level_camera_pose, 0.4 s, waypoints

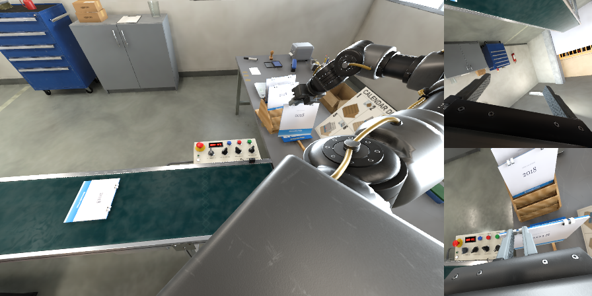R 318 445 656, -18 84 51, 98 10 18, 18. L -539 303 135, -80 22 56, -58 -52 -62, 110. Base. Head -46 49. Camera 687, 0 75 66, 100 0 0
R579611414482584551598510518018 L365576284420522556442448438110 B500500500 E500500

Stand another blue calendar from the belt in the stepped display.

R583608424482577561596501527000
